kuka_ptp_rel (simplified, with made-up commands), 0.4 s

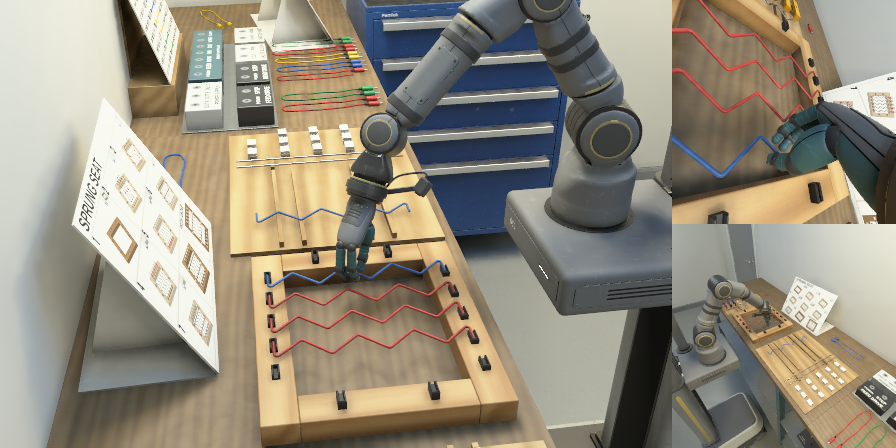R joints 9 23 16 114 38 23 -78, 484 102 47, -3 -9 -100, 66 74 -9, 11, tips 12 28 105, 20 51 105, 6 51 105. Torso joints 575. Base. Camera 636 1123 743, -10 -85 -51, -99 13 -2

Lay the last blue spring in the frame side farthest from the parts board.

PTP_REL {A1 -0.44, A2 -2.92, A3 -1.36, A4 -0.58, A5 -1.75, A6 3.42, A7 2.44}
GRIP(11.1)
